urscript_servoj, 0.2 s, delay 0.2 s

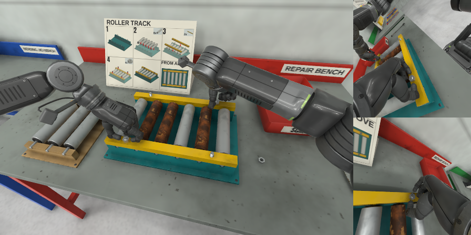R joints 96 7 -81 72 47 -98 89, 634 -20 68, 0 0 -100, 87 -50 0, 17, tips 17 25 107, 17 69 108, 6 44 74, -10 40 66, -21 39 59. L joints 107 69 -96 110 123 -67 -55, 421 236 67, -1 0 -100, 0 100 0, 18, tips 17 -24 106, 17 -69 108, 7 -43 74, -10 -40 65, -21 -39 60. Torso joints 182. Base. Camera 163 20 458, 69 16 -71, 20 -98 -3
servoj([1.6795, 0.1278, -1.4182, 1.2615, 0.8185, -1.7088, 1.5587]) # right
rq_move(210) # right
set_thumb([0.017, 0.025, 0.107]) # right
set_index([0.017, 0.069, 0.108]) # right
set_middle([0.006, 0.044, 0.074]) # right
set_ring([-0.010, 0.040, 0.066]) # right
set_little([-0.021, 0.039, 0.059]) # right
servoj([1.8744, 1.2013, -1.6789, 1.9173, 2.1441, -1.1713, -0.9637]) # left
rq_move(208) # left
set_thumb([0.017, -0.024, 0.106]) # left
set_index([0.017, -0.069, 0.108]) # left
set_middle([0.007, -0.043, 0.074]) # left
set_ring([-0.010, -0.040, 0.065]) # left
set_little([-0.021, -0.039, 0.060]) # left
set_torso([0.182])
set_base([0.000, 0.000, 0.0000])

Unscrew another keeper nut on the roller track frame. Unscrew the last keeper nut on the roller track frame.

servoj([1.6786, 0.1225, -1.4186, 1.2569, 0.8178, -1.7208, 1.5725]) # right
set_index([0.017, 0.069, 0.107]) # right
set_middle([0.006, 0.044, 0.075]) # right
set_little([-0.021, 0.040, 0.059]) # right
servoj([1.8727, 1.1977, -1.6759, 1.9133, 2.1475, -1.1799, -0.9765]) # left
rq_move(207) # left
set_thumb([0.017, -0.023, 0.107]) # left
set_index([0.017, -0.070, 0.108]) # left
set_ring([-0.009, -0.040, 0.065]) # left
